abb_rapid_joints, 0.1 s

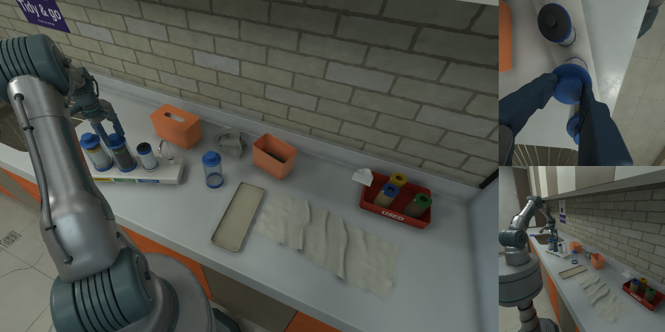R joints -57 49 79 0 52 -31, 383 550 205, 0 -1 -100, -100 2 0, 40. Torso joints 391. Base. Camera 49 -263 901, 56 33 -76, 53 -85 1
MoveAbsJ [-57.3,48.7,79.3,0.0,52.2,-31.3], vmax, fine, tool0;
g_MoveTo 40.1;
Set_torso [390.7];
Set_base [0.0,0.0,0.0];

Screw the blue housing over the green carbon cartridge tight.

MoveAbsJ [-57.5,49.2,78.4,0.0,52.2,-15.6], vmax, fine, tool0;
g_MoveTo 30.7;
Set_base [0.1,-0.1,0.0];
